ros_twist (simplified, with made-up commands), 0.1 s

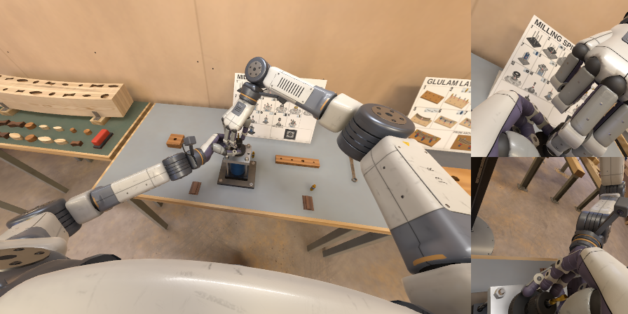R 530 53 217, -1 0 -100, -80 60 1, 31, tips 15 23 125, 23 70 125, 7 70 125, -10 40 66, -21 39 60. L 530 58 186, 20 -94 -29, -98 -21 0, 21, tips 15 -22 124, 15 -71 125, 6 -43 74, -10 -40 66, -22 -39 60. Camera 124 10 650, 61 8 -79, 13 -99 0

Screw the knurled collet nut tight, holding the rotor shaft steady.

right_twist: {linear: {x: 0.000, y: 0.000, z: 0.000}, angular: {x: 0.00, y: 0.00, z: 0.00}}
right_gripper: {position: 0.021}
right_thumb: {thumb_x: 0.000, thumb_y: 0.000, thumb_z: 0.000}
right_index: {index_x: 0.000, index_y: 0.000, index_z: 0.000}
right_middle: {middle_x: 0.000, middle_y: 0.000, middle_z: 0.000}
right_ring: {ring_x: 0.000, ring_y: 0.000, ring_z: 0.000}
right_little: {little_x: 0.000, little_y: 0.000, little_z: 0.000}
left_twist: {linear: {x: 0.000, y: 0.000, z: 0.000}, angular: {x: 0.00, y: 0.00, z: 0.00}}
left_gripper: {position: 0.014}
left_thumb: {thumb_x: 0.000, thumb_y: 0.000, thumb_z: 0.000}
left_index: {index_x: 0.000, index_y: 0.000, index_z: 0.000}
left_middle: {middle_x: 0.000, middle_y: 0.000, middle_z: 0.000}
left_ring: {ring_x: 0.000, ring_y: 0.000, ring_z: 0.000}
left_little: {little_x: 0.000, little_y: 0.000, little_z: 0.000}
